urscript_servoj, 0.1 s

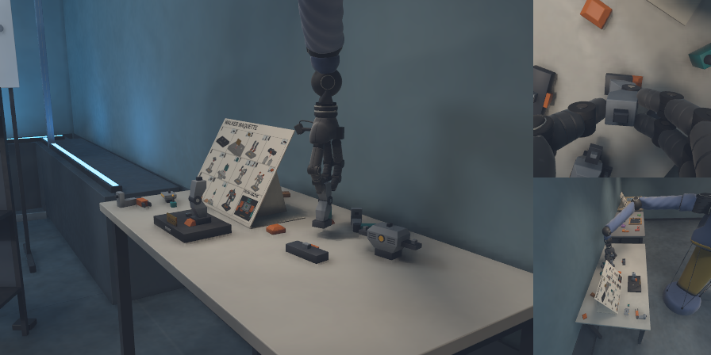R joints 88 66 -109 73 -70 5 120, 741 -743 139, 1 0 -100, 93 -38 0, 27, tips 0 -25 176, 15 25 177, -15 23 178. Torso joints 857. Base. Camera -554 -810 437, 96 16 -21, 17 -99 0
servoj([1.5445, 1.1529, -1.9020, 1.2734, -1.2179, 0.0856, 2.0970])
rq_move(210)
set_thumb([0.000, -0.025, 0.176])
set_index([0.015, 0.025, 0.177])
set_middle([-0.015, 0.023, 0.178])
set_torso([0.857])
set_base([0.000, 0.000, 0.0000])

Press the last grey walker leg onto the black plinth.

servoj([1.5498, 1.1543, -1.9021, 1.2762, -1.2237, 0.0861, 2.0846])
rq_move(235)
set_thumb([0.000, -0.002, 0.166])
set_index([0.015, 0.006, 0.171])
set_middle([-0.015, 0.004, 0.171])
set_base([0.000, 0.000, -0.0001])
